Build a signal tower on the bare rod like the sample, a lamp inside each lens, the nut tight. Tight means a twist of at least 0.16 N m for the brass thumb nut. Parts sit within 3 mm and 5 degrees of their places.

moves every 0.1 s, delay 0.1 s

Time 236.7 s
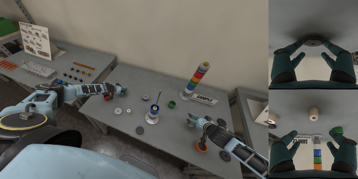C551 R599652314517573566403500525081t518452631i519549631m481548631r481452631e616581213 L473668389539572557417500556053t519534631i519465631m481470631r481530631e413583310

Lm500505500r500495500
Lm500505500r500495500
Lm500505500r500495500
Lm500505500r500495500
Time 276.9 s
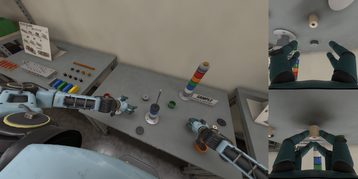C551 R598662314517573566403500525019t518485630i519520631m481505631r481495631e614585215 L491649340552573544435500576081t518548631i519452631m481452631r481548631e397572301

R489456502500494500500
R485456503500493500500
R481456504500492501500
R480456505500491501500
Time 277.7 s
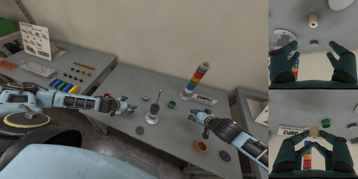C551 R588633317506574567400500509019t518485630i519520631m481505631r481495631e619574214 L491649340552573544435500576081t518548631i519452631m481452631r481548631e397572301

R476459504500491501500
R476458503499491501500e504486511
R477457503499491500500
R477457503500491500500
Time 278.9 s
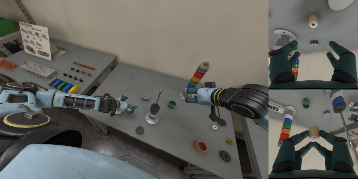C551 R564591322485575565402499479019t518485630i519520631m481505631r481495631e620563229 L491649340552573544435500576081t518548631i519452631m481452631r481548631e397572301

R470465506500492501500
R465471506500493501500
R459481507
R455490507e482494538
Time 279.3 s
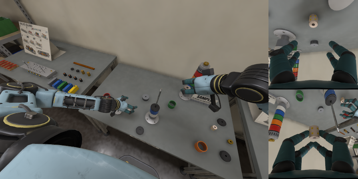C551 R554580324479575563404498471019t518485630i519520631m481505631r481495631e617560239 L491649339552573544435500576081t518548631i519452631m481452631r481548631e397572301

R453496509
R453499509
R459503508
R467507505
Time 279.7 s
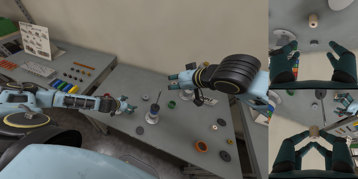C551 R539579328478575563405498470019t518485630i519520631m481505631r481495631e609559252 L491649339552573544435500576081t518548631i519452631m481452631r481548631e397572301

R480509503t500510497i500479491
R491509500
R498506499
hold
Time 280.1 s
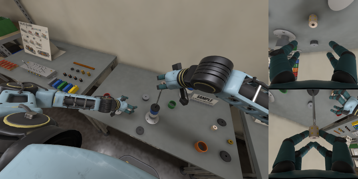C552 R531585326478575563405498469019t518484630i519520631m481505631r481495631e606564254 L490653336551573545434500575081t518548631i519452631m481452631r481548631e397576297

hold
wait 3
R501500498
Rt500512495i500481492
hold
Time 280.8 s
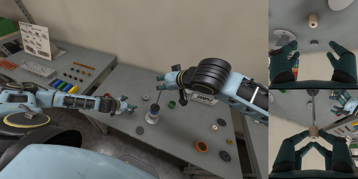C551 R532582329478574563405498470019t518484631i519519630m481505631r481495631e607561255 L491649339552573544435500576081t518548631i519452631m481452631r481548631e397572301

hold
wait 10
R500500498
R500501498
R499502497
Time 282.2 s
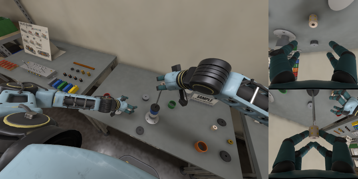C551 R532582329478575563405498470019t518484630i519520630m481505631r481495631e607561255 L491649339552573544435500576081t518548631i519452631m481452631r481548631e397572301

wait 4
R500500499
hold
hold
hold
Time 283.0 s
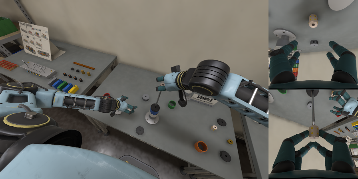C551 R532583329478575563405498470019t518484630i519520630m481505631r481495631e606561255 L491649339552573544435500576081t518548631i519452631m481452631r481548631e397572301

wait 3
R500500499
R500501499
R500503499
R501503499
R501504498
R501504498
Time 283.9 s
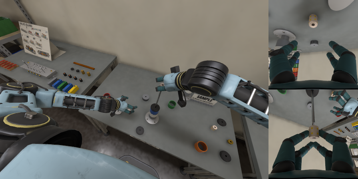C551 R531584329478575563405498470019t518484630i519520630m481505631r481495631e606561255 L491649339552573544435500576081t518548631i519452631m481452631r481548631e397572301

R501504498
R501504499
R500503498
R500503498
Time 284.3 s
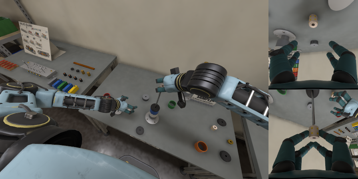C551 R532586329478575563405498470019t518484630i519520630m481505631r481495631e607562255 L491649339552573544435500576081t518548631i519452631m481452631r481548631e397572301

R500503498
R500504498
R500504498
R500504498
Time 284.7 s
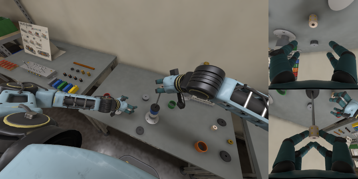C552 R530591326478574563405498469019t518484630i519520630m481505631r481495631e606567253 L490653337551573545434500575081t518548631i519452631m481452631r481548631e397576297

R500504498
R501504498
R501504499
R501504499
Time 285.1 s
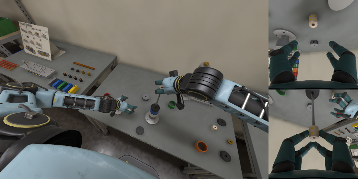C552 R530592326478574563405498469019t518484630i519520630m481505631r481495631e606568253 L490653337551573545434500575081t518548631i519452631m481452631r481548631e397576297

R501504499
R500504498
R500504498
R500503498
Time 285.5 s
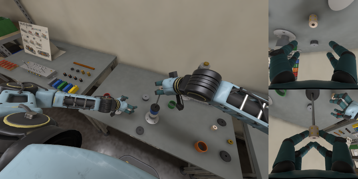C551 R531590329478575563405498470019t518484630i519520630m481505631r481495631e607565254 L491649339552573544435500576081t518548631i519452631m481452631r481548631e397572301

hold
hold
hold
R501501498
R501504498
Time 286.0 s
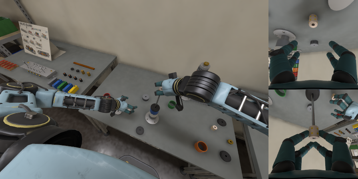C552 R530595326478574563405498469019t518484630i519520630m481505631r481495631e606569252 L490653337551573545434500575081t518548631i519452631m481452631r481548631e397576297

R501508498
R500513498
R500516498
R501518499
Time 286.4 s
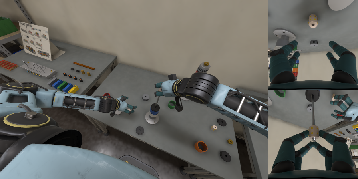C552 R530598326477574563405498469019t518484630i519520630m481505631r481495631e607571251 L490653336551573545434500575081t518548631i519452631m481452631r481548631e397576297

R501519499
R500520499
R500520498
R500520498
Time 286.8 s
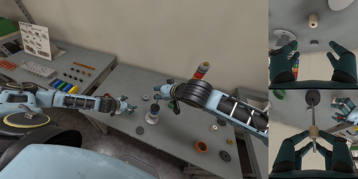C551 R532600329478575563405498470019t518484630i519520630m481505631r481495631e606570252 L491649339552573544435500576081t518548631i519452631m481452631r481548631e397572301

R500519499
R500519498
R500520498
R500520498
